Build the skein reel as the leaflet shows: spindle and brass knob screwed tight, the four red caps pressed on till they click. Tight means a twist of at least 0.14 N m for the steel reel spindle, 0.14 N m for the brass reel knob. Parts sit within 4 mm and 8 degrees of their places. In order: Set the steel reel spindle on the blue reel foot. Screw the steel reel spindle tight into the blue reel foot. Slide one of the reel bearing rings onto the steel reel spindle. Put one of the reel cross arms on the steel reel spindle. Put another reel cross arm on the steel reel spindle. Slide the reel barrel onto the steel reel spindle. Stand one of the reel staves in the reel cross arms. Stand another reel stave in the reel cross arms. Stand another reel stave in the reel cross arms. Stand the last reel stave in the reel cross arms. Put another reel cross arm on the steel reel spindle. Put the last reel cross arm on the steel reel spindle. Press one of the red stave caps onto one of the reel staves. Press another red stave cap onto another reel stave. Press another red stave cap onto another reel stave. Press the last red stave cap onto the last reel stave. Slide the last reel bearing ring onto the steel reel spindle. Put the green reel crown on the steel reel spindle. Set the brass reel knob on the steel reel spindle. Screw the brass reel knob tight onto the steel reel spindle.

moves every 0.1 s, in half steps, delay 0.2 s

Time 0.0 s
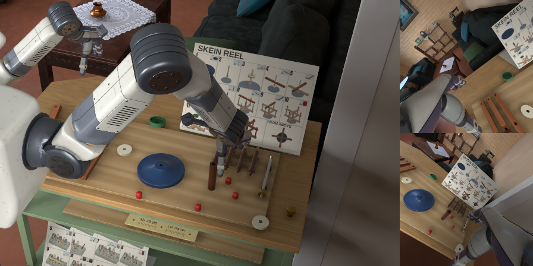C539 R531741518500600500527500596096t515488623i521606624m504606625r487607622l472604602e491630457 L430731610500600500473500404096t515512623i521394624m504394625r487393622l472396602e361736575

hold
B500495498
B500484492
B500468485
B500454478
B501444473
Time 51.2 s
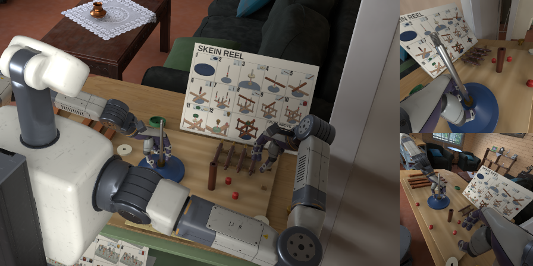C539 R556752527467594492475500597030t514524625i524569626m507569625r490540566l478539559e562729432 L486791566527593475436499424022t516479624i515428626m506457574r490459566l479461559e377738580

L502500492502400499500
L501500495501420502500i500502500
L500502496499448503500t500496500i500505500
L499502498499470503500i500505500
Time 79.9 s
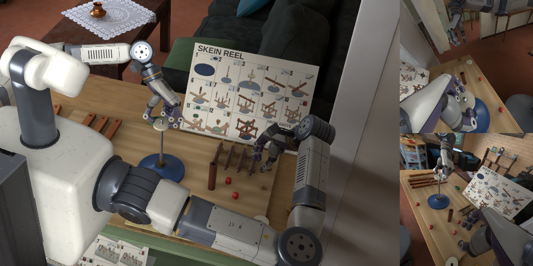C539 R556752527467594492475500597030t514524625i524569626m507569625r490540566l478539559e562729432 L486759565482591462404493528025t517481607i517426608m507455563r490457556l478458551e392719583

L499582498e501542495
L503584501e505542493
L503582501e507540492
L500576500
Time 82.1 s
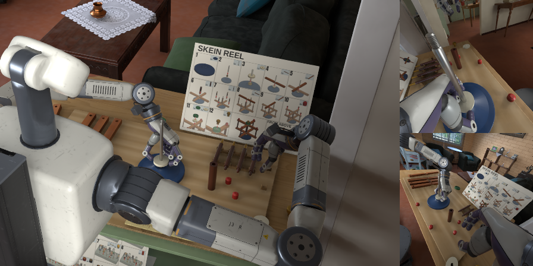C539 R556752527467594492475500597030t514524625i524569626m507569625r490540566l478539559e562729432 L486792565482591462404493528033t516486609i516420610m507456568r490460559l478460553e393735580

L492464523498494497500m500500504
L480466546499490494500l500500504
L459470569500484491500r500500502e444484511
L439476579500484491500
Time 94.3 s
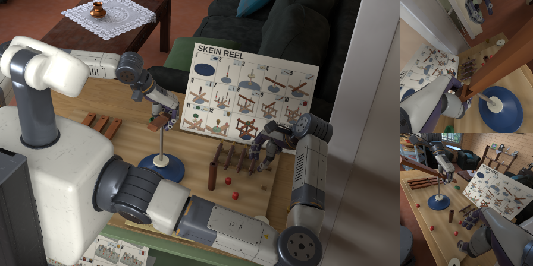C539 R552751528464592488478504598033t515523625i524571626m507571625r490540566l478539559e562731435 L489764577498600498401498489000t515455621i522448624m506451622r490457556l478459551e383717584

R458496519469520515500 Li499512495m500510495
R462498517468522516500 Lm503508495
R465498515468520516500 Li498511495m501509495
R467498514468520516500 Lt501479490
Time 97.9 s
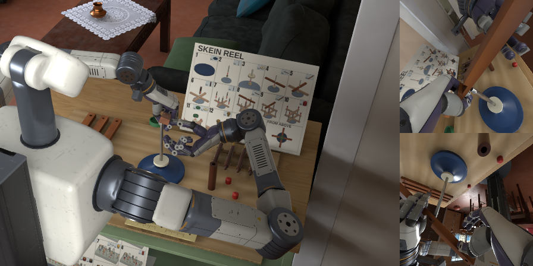C539 R494743545407476527467587464034t515522625i524571626m507571625r490540566l478539559e559747460 L489764577498600498401498489000t516453621i523448625m506454622r490457556l478459551e384717584

Lt501479489
R500500500498500501500t500500499 Lm500510494
R500500500t499500499
hold
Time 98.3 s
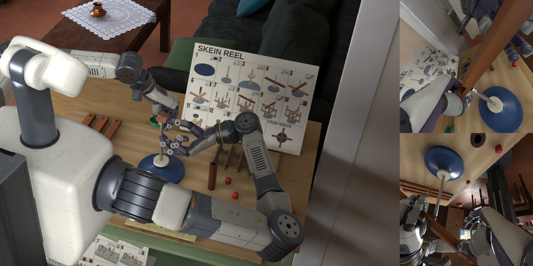C539 R493742545409475532463585461034t515522625i524571626m507571625r490540566l478539559e559747459 L489764577498600498401498489000t515452621i522448625m505454623r490457556l478459551e383717584

R498500501t499498500i500502500m500501500
R505500504500496500500
R508500509496494500500t500498500
R510498513494492501500
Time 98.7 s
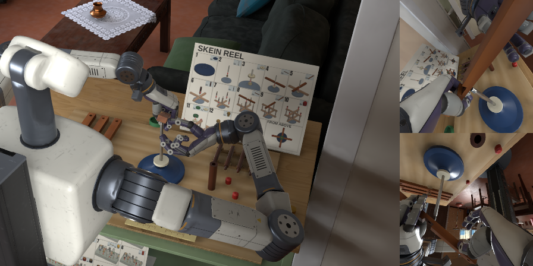C539 R493742545408475531464585461036t515521624i524572626m507572625r490540566l478539559e559747460 L489764577498600498401498489000t515452621i522448625m505454623r490457556l478459551e383717584

R511498515494492501500
R511498519494490501500t500499501
R509496520493490499500
R507496521493490499500t500501500
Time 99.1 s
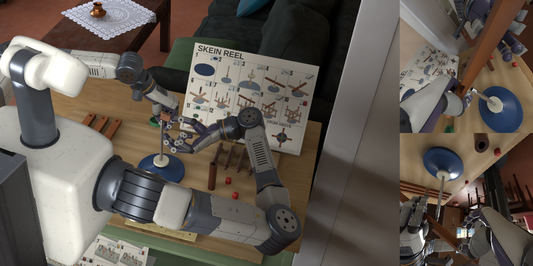C539 R495742548407475526465582455037t515520624i524573626m507572625r490540566l478539559e558748466 L489764577498600498401497489000t515452621i522448625m505454622r490457556l478459551e383717584

R507498521493490499500
R505498520494490501500
R503496517494492501500
hold
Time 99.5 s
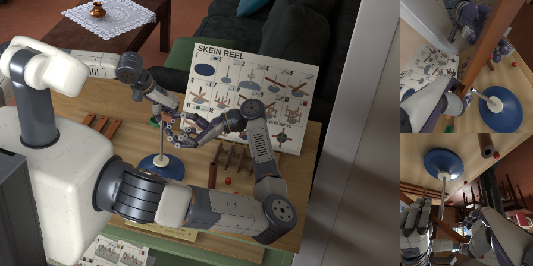C539 R496742552405476521469580449037t515521624i524573626m507572625r490540566l478539559e556748474 L489764577497600498401497489000t515452621i522448625m505454622r490457556l478459551e384716584

hold
hold
R493496504498496501500
R484494509498494501500
R476492511497492502500
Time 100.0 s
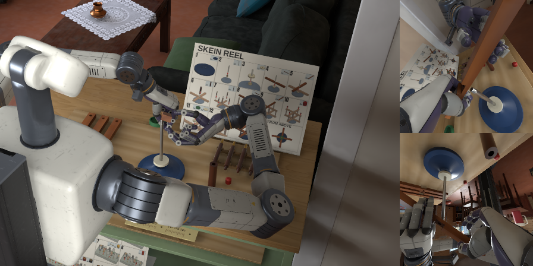C539 R496741553405476519469579447036t515521624i524573626m507572625r490540566l478539559e555748477 L489764577498600498401497489000t515452621i522448625m505454622r490457556l478459551e384716584

R478492510497492502500 Li498514493m500510493
R487494505
Lt502480489i497513494
hold
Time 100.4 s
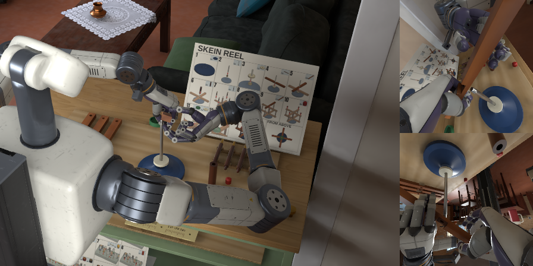C539 R492740555404475515472577444036t515521624i524573626m507572625r490540566l478539559e553748482 L489764577497600498401497489000t515452621i524449625m505454622r490457556l478459551e384716584

Rt500504500i500494500m500495500 Lt502480489
hold
Rt500504500i500494500m500495500
Rt500504500i500494500m500495500
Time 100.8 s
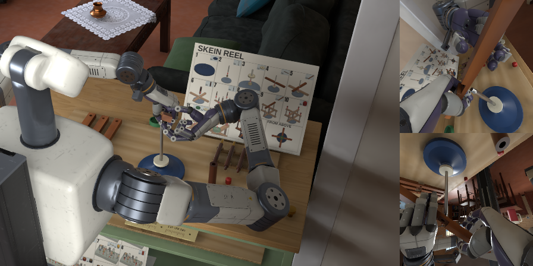C539 R492739555404475514472577443030t515524624i524569626m507569625r490540566l478539559e554748482 L489764577498600498401497489000t516452621i524448625m505455622r490457556l478459551e384716584

Ri500494500m500495500
Rt500503500i500494500m500495500
Rt500504500i500494500m500495500
Rt500504500i500494500m500495500
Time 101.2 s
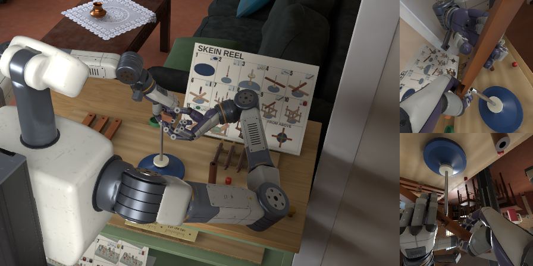C539 R492739555404475514472577444019t515527624i524561626m507563625r490540566l478539559e554748482 L489764577498600498401497489000t516452621i524448625m505455622r490457556l478459551e384716584

Rt500504500i500494500m500495500 Li496513494
Rt500499500i500499499m500494500 Lt503480489
Rm500494500
Rt501513496i498492497m499496497r500500499l500500499
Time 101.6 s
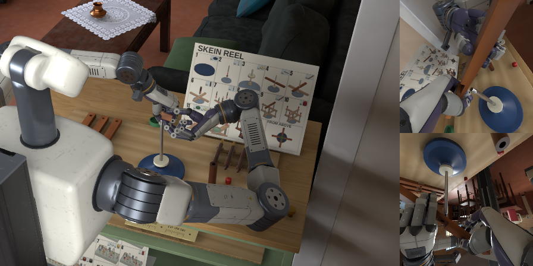C539 R492739555404475514472577443013t515529625i524557626m507557626r490540566l478539559e554748482 L489764577498600498401497489000t515452621i522447625m505455622r490457556l478459551e384716584

Rt502526492i497486496m499492495r500500497l501500497 Li499515493
Rt504534486i496483494m499488492
Rt504532487m499487493r500500497l501501497
Ri497482493r500500497l501501497
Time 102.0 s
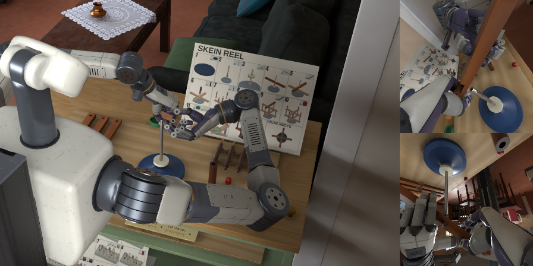C539 R492740555404475515472577443010t515531624i523556626m507556625r490540564l479539557e554748482 L489764577498600498401497489000t516451621i524448625m505455622r490457556l478459551e384716584

Rt503531487i498482492m498486493
Rr500500497l500500498 Lm499510494
hold
Rr500501497l500500498 Lt502484492i496510496m499508496
